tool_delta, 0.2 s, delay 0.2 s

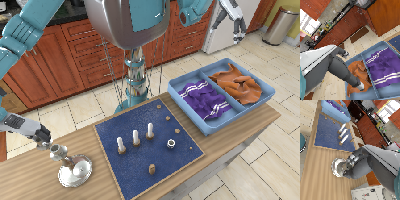R -371 530 274, 0 100 0, 99 0 -17, 25, tips 16 25 125, 24 65 126, 6 66 125. L 316 341 659, 0 100 0, -70 0 72, 96, tips 15 12 123, 21 -106 124, 4 -106 125. Base. Camera 713, 1 75 66, 100 -2 0

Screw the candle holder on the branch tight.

R499499497499500486481t502529490i498486494m500487494 L500500500
